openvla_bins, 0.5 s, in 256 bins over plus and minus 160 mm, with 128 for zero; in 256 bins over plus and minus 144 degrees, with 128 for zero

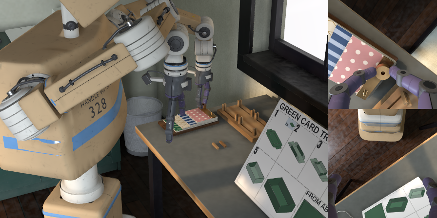R 32 38 1436, 2 89 46, 26 -45 85, 126, tips 0 -74 146, 0 74 147. L 149 -21 2102, 2 89 46, 44 -42 79, 18, tips 0 18 146, 0 -16 147. Base. Camera 1015, -2 -89 -46

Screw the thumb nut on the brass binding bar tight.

128 128 128 128 128 128 255 128 128 128 128 128 128 128 129 129 129 178 154 6 128 128 128 128 128 128 128 128 128
